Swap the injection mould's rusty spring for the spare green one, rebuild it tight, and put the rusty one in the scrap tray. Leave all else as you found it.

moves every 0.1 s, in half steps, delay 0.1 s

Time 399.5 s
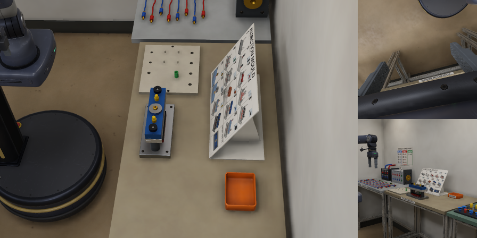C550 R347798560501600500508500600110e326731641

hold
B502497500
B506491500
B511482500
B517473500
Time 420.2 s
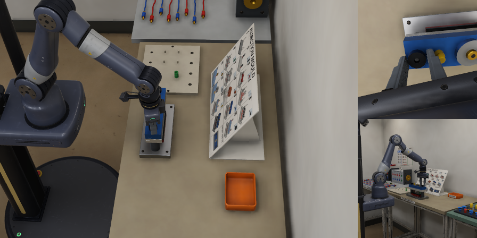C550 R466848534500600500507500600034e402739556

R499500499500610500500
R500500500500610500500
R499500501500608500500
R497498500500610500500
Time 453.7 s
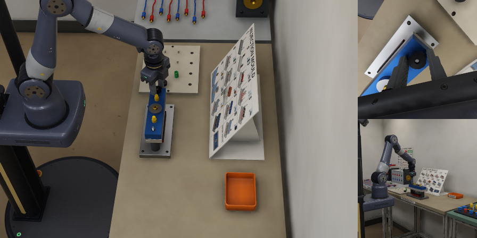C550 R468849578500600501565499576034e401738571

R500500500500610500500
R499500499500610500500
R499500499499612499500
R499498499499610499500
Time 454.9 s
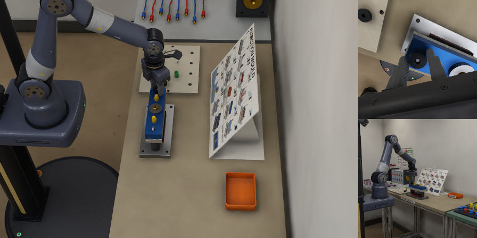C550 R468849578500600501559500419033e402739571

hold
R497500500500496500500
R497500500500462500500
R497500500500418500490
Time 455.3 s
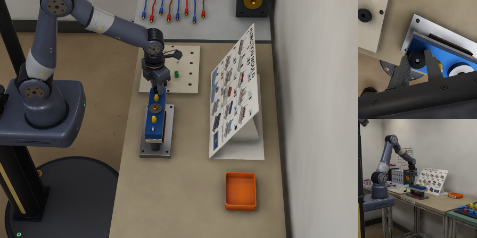C550 R468849578500600500560500420027e402739571

R497500500500396500500
R499500499500392500500
R499498499500388500500
R500498500500388500500
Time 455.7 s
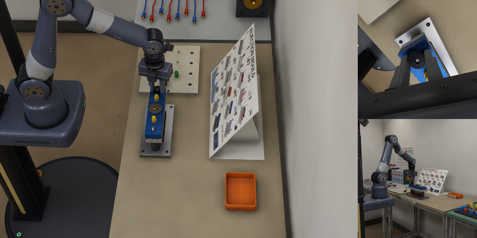C550 R468849578500600500599500488027e401738571

R500498500500390500500
R500498500500390500500
R500498500500390500500
R500498500499388501500
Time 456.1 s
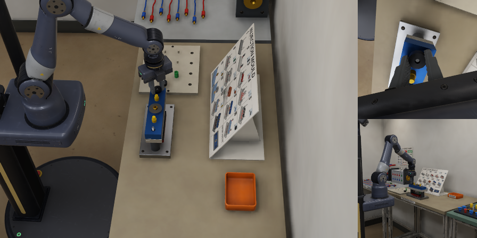C550 R468849578501600501582499558027e401738571

R500498500499390501500
R500498500500390500500
R500498500500390500500
R500498500499388501500
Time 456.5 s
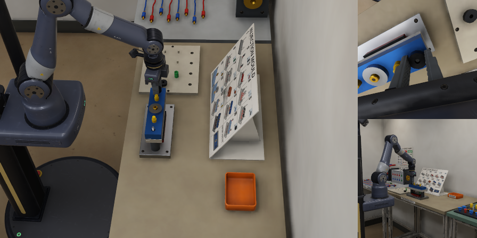C550 R468849578500600501502499600027e401738571

R500498500499388501500
R501498501500390500500
R501498501500390500500
R500498503500390500500
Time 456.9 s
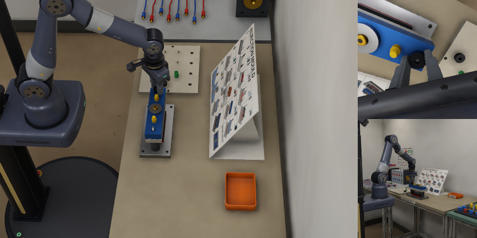C550 R468849578500600500427500568027e401738571

R500498503500390500500
R500498503500390500500
R500498503500388500500
R500498503500388500500
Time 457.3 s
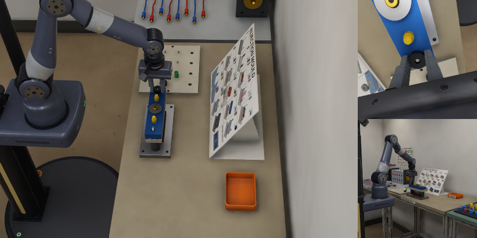C550 R468849578500600500400500491027e401738571

R499498501500390500500
R499498501500390500500
R499498501500388500500
R499498501499392501500
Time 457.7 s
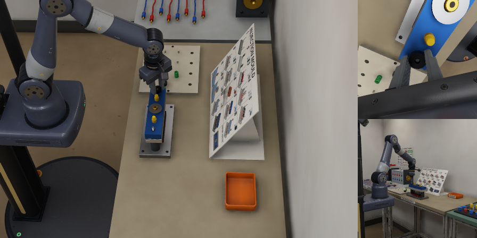C550 R468849578501600500432501427027e401738571

R499498501499426501500
R499498501500470500500
hold
hold
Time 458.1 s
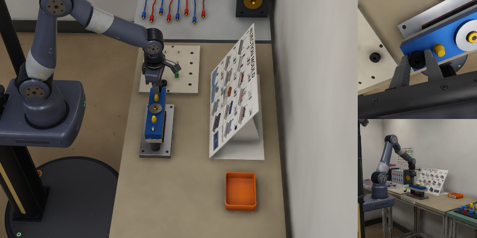C550 R468848578501600501480501402027e401738571

R499498501500500500510
R499498501500500500507
hold
R499500499500502500500
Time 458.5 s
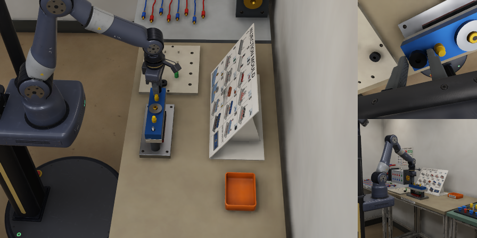C550 R468848578501600501480501402034e401738572

R499500499500504500500
R499500499500538500500
R499498499500582500500
R499498499500604500500
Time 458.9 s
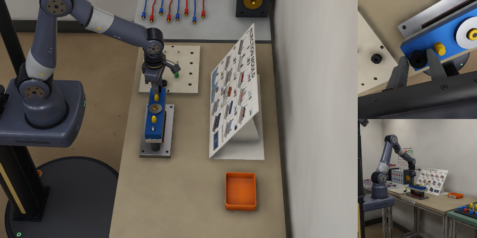C550 R468849578500600500460501408034e401738572

R499500499500610500500
R497500500500612500500
R499498499500610500500
R499498499500610500500
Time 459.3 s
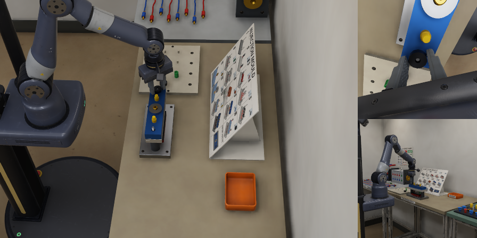C550 R468849578500600500409500458034e401738572

R499500499500612500500
R499500499500610500500
R499500499500610500500
R499498499500612497500
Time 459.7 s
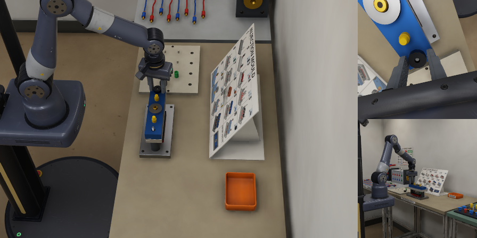C550 R468849578500600500412500548034e402739571

R499498499500612497500
R497498500500610500500
R500500500501610501500
R500500500500610500500
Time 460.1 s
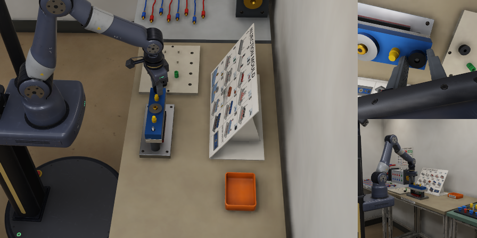C550 R468848578500600500467500595034e401738572

R499500499500610500500
R497498500501610499500
R499498499501610499500
R499498499500612500500
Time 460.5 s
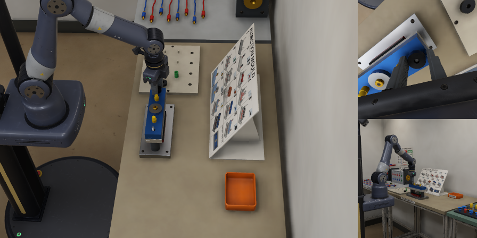C550 R468848578500600501557499582034e401738571

R499500499500610500500
R499500499500610500500
R499498499500610500500
R499498499499610499500
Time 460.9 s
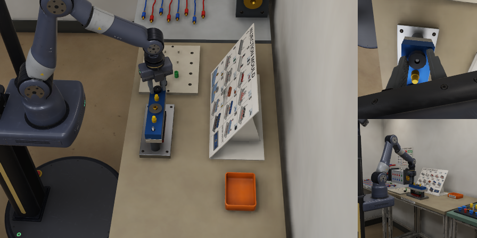C550 R468849578500600501597500523034e401738571

R497500500499610499500
R499500501501612499500
R500498500501608499500
R499498499500572500500
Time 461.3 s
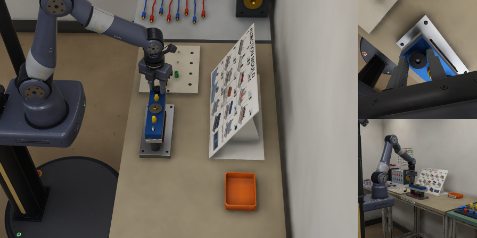C550 R468849578500600501575500434034e401738572

R499500499500528500500
R499500499
R499498499500500500488
R499498499
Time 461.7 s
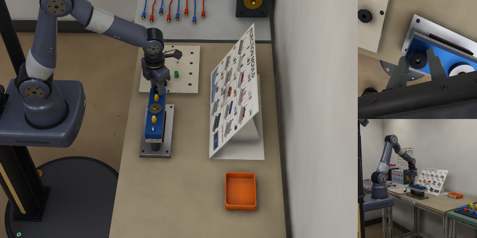C550 R468849578500600501559500419032e401738571

hold
hold
R497500500500496500500
R497500500500462500490
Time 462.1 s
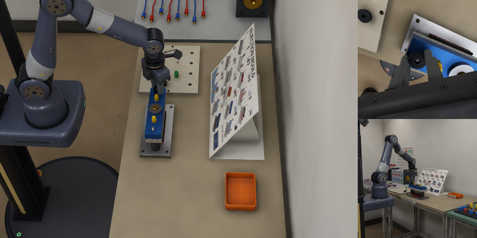C550 R468848578500600500559500419027e401738571

R497498500500418500500
R497498500500396500500
R499498499500390500500
R499498499500390500500
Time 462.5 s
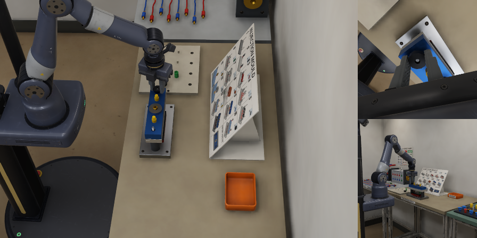C550 R468848578500600501595500469027e401738571

R499498499500390500500
R499498499500390500500
R500498500500390500500
R500498500500390500500
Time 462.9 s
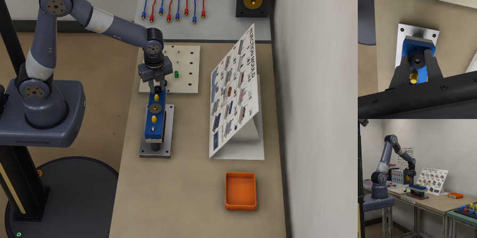C550 R468848578500600501581499558027e401738571

R500498500500390500500
R500498500500390500500
R500498500500388500500
R500498500500390500500
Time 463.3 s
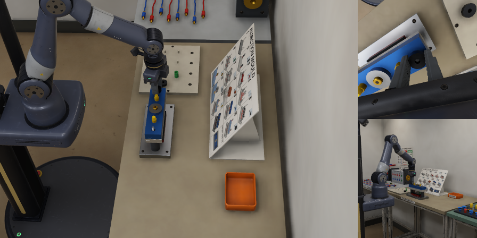C550 R468848578500600501522499598027e401738571

R500498500500390500500
R501498501500390500500
R501498501500388500500
R501498501499390499500
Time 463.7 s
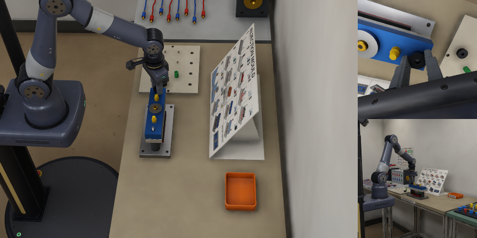C550 R468848578500600501434499575027e401738571

R501498501499390499500
R500498503500390500500
R500498503500390500500
R500498503500390500500
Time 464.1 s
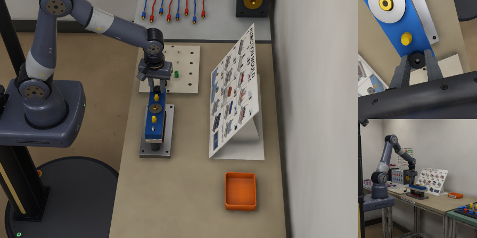C550 R468848578500600501401500512027e401738571

R500498503500390500500
R500498503500390500500
R499498501500388500500
R499498501500390500500
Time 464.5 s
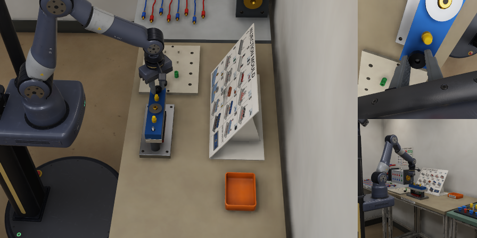C550 R468848578500600501432501426027e401738571

R499498501500394500500
R499498501500428500500
R499498501500470500500
hold
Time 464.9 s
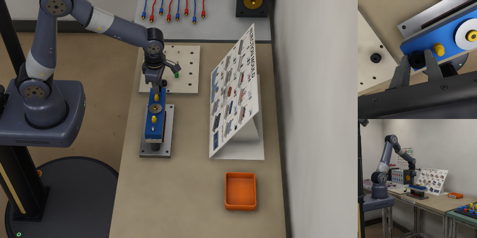C550 R468848578500600501480501402027e401738571

hold
R499498501500502500510
R499498501500502500507
hold
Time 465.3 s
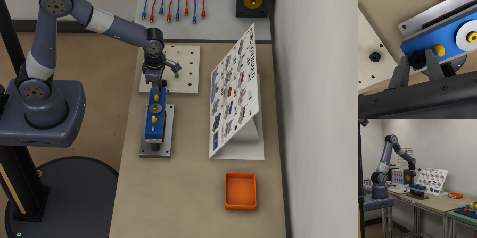C550 R468848578500600501479501402034e401738571

R497500500500500500500
R499500499500502500500
R499500499500538500500
R499500499500582500500
R499498499500604500500
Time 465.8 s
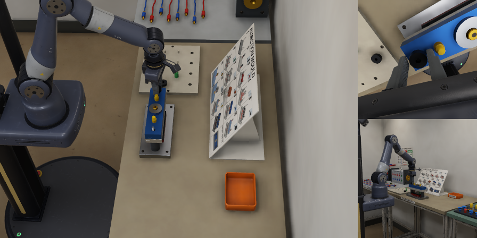C550 R468848578500600500468500405034e401738572

R499498499500610500500
R499498499499610499500
R499500499499612499500
R497500500501610499500
